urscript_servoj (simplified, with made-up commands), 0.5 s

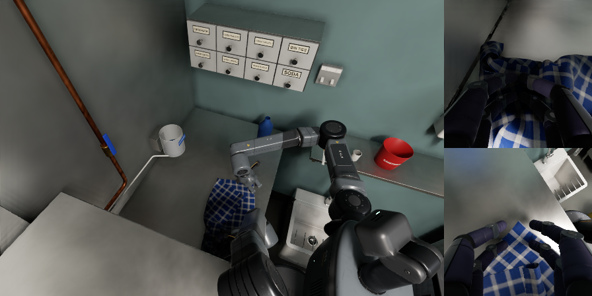R joints 84 83 -93 114 -104 100 62, 437 -407 26, -18 -30 -94, -86 51 0, 42, tips 22 -30 176, 22 31 176, -22 31 176, -22 -31 175. L joints 136 -9 -129 117 -96 59 46, 469 -42 32, 61 16 -78, 26 -97 0, 3, tips 22 11 176, 22 -11 176, -22 -11 176, -22 11 176. Torso joints 648. Camera 364 235 1078, 22 -60 -77, -93 -36 1
right: servoj([1.4590, 1.4408, -1.6212, 1.9902, -1.8109, 1.7428, 1.0898])
right: rq_move(184)
right: set_thumb([0.022, -0.030, 0.176])
right: set_index([0.022, 0.031, 0.176])
right: set_middle([-0.022, 0.031, 0.176])
right: set_ring([-0.022, -0.031, 0.175])
left: servoj([2.3661, -0.1595, -2.2506, 2.0396, -1.6797, 1.0258, 0.8004])
left: rq_move(250)
left: set_thumb([0.022, 0.011, 0.176])
left: set_index([0.022, -0.011, 0.176])
left: set_middle([-0.022, -0.011, 0.176])
left: set_ring([-0.022, 0.011, 0.176])
set_torso([0.648])

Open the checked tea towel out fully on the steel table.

right: servoj([1.4566, 1.4400, -1.6234, 1.9886, -1.8127, 1.7377, 1.0896])
right: rq_move(198)
right: set_thumb([0.022, -0.025, 0.176])
right: set_index([0.022, 0.027, 0.177])
right: set_middle([-0.022, 0.026, 0.176])
right: set_ring([-0.022, -0.027, 0.176])
left: servoj([2.3633, -0.1611, -2.2513, 2.0386, -1.6824, 1.0262, 0.8018])
left: set_ring([-0.022, 0.012, 0.176])
